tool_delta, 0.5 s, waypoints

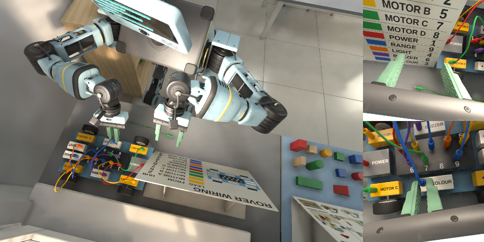R -234 734 230, -6 83 -55, -99 0 12, 12. L -18 642 200, -15 85 -50, -96 0 29, 65. Base. Camera 1565, 4 92 39, 100 -5 0

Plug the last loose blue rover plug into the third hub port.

R498500506500500500488 L501500499 B500500500
